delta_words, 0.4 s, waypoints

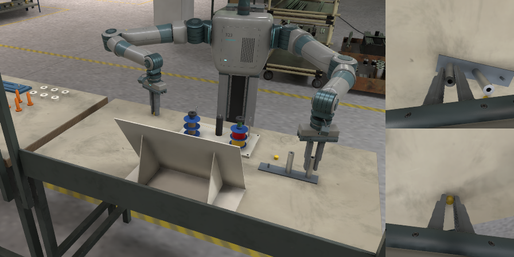R -170 772 1556, 0 100 0, -70 0 72, 17. L 445 732 1053, 0 100 0, -100 0 3, 21. Base. Camera 787, 1 48 88, 100 -2 0

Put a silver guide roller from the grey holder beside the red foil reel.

R right 0 close 7 L up 1 ccw 2 close 10 B500500500
